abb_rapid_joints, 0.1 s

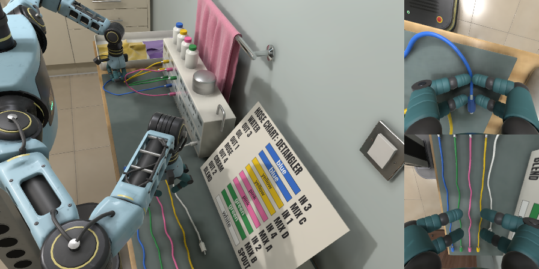R joints 76 76 -78 131 86 -91 55, 362 -261 907, 0 0 -100, 100 0 0, 24, tips 19 -20 109, 19 20 109, -19 20 109, -19 -20 109. L joints 33 94 -60 114 83 -66 -56, 338 430 785, -4 -1 -100, -20 98 0, 0, tips 19 8 110, 19 -9 110, -19 -13 109, -19 13 109. Torso joints 653. Base. Camera 224 -723 1590, 31 65 -69, 93 -34 10
T_ROB_R: MoveAbsJ [76.0,75.6,-78.0,131.2,86.2,-91.1,55.3], vmax, fine, tool0;
T_ROB_R: g_MoveTo 24.0;
T_ROB_R: Set_thumb [18.6,-20.0,109.0];
T_ROB_R: Set_index [18.6,20.3,109.3];
T_ROB_R: Set_middle [-18.6,20.3,108.9];
T_ROB_R: Set_ring [-18.6,-20.3,109.3];
T_ROB_L: MoveAbsJ [32.8,94.0,-60.2,113.9,83.0,-65.6,-56.4], vmax, fine, tool0;
T_ROB_L: g_MoveTo 0.0;
T_ROB_L: Set_thumb [18.6,7.6,109.9];
T_ROB_L: Set_index [18.6,-8.6,110.2];
T_ROB_L: Set_middle [-18.6,-13.2,108.8];
T_ROB_L: Set_ring [-18.6,13.0,108.7];
Set_torso [652.9];
Set_base [0.0,0.0,0.0];

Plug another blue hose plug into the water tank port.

T_ROB_R: Set_thumb [18.6,-20.4,109.0];
T_ROB_R: Set_index [18.6,20.8,108.8];
T_ROB_R: Set_middle [-18.6,20.6,108.8];
T_ROB_R: Set_ring [-18.6,-20.9,108.6];
T_ROB_L: MoveAbsJ [32.7,93.9,-60.2,113.8,82.9,-65.5,-56.4], vmax, fine, tool0;
T_ROB_L: Set_thumb [18.6,4.3,107.6];
T_ROB_L: Set_index [18.6,-3.4,106.3];
T_ROB_L: Set_middle [-18.6,-8.7,106.6];
T_ROB_L: Set_ring [-18.6,8.7,106.5];
Set_base [0.1,0.0,0.0];
